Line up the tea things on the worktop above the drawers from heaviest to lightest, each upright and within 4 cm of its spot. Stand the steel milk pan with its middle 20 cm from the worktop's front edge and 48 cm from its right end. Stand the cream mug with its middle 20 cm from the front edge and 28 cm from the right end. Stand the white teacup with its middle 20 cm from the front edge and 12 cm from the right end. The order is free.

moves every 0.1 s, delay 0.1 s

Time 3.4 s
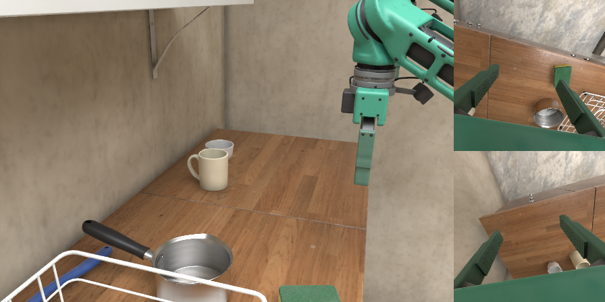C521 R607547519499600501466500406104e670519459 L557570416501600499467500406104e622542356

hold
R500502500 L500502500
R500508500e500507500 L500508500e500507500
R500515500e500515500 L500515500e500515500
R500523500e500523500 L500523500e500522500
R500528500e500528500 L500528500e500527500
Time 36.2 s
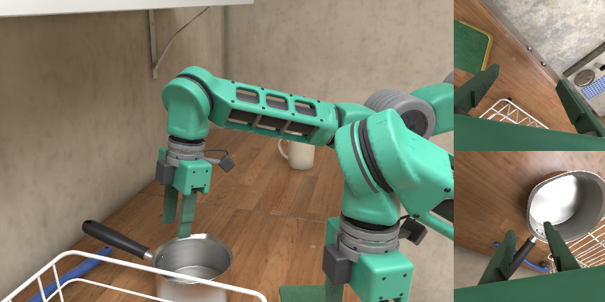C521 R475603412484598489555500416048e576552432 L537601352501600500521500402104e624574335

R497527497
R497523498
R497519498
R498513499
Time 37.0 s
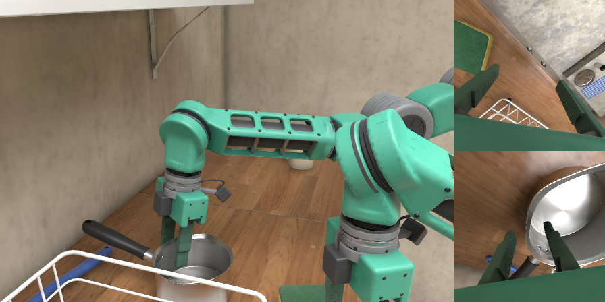C521 R473614410484598489555500416048e575553432 L537601352501600500521500402104e624574335

R500500500500500500460
R500500500500500500460
R500500500500500500460
R500500500500500500460
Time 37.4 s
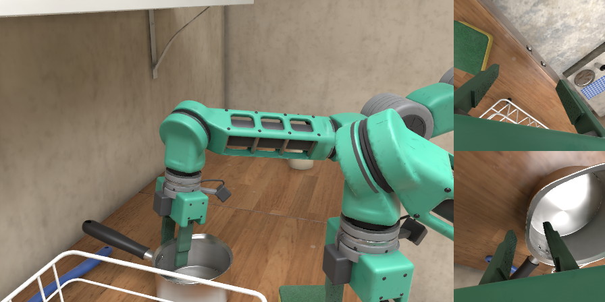C521 R473614410484598489555500416043e575553432 L537601352501600500521500402104e624574335

R500500500500500500460
hold
hold
hold
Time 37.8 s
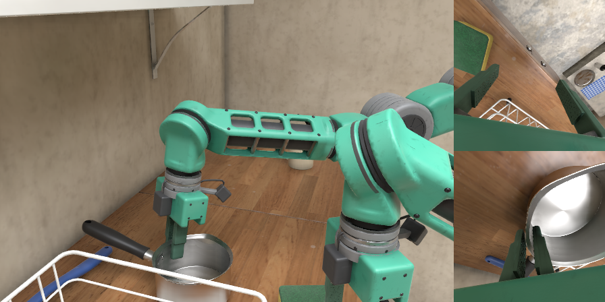C521 R473614410484598489555500417008e575553432 L537601352501600500521500402104e624574335

R500500501
hold
hold
hold
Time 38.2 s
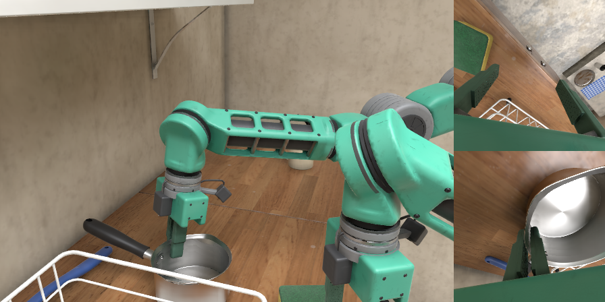C521 R473614410485598489555499417007e575553432 L537601352501600500521500402104e624574335

hold
hold
R500497500
R500494500
R500488501
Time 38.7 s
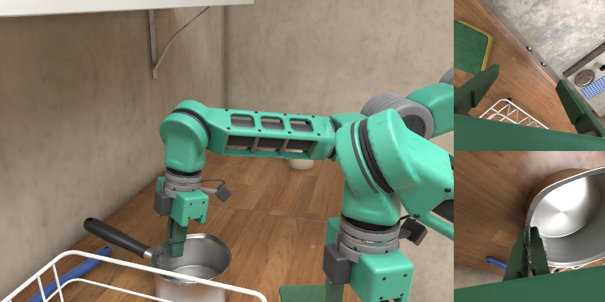C521 R473614410485598489555499416006e575554432 L537601352501600500521500402104e624574335

R500483502
R501477505
R504474509
R509475518
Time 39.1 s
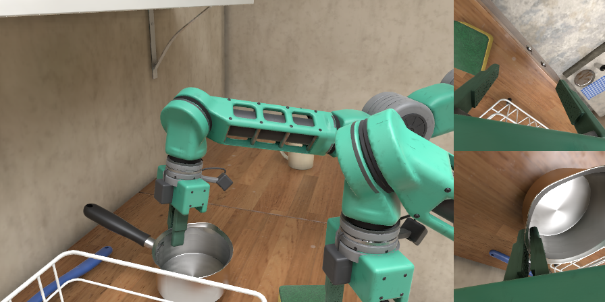C521 R474607412484598490555500416006e576553432 L537601352502600500521500402104e624574335

R515479527
R520486534500502500500
R521492536500503500500
R522496537500503499500
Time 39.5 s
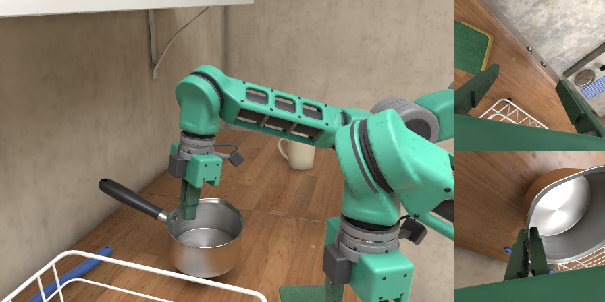C521 R480600422483598490554501416006e580556436 L537601352502600500521500402104e624574335

R522497538499503499500
R522497539499503500500
R523498538499504500500
R523498537
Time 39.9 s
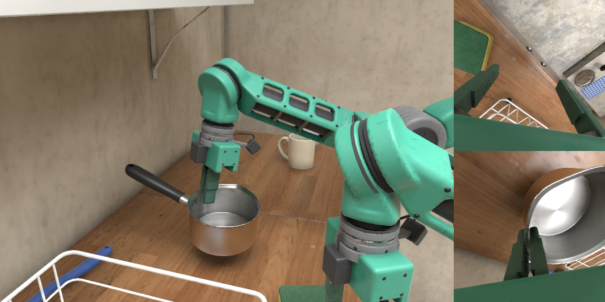C521 R489600438483598491550500414006e590563443 L537601352502600500521500402104e624574335

R522497538500503499500
R522498539500503499500
R522498538500504500500e517505511
R522500537500504500500e518505510
